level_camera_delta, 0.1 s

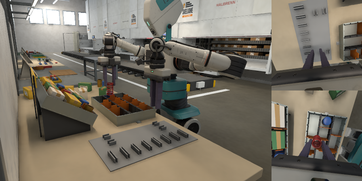R -158 255 1137, -1 100 0, 85 1 52, 42. L 90 272 794, 0 100 0, -52 0 85, 24. Base. Camera 1259, 0 25 97, 100 -1 0

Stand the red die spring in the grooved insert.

R543500485500500499490 L500500500 B500500500
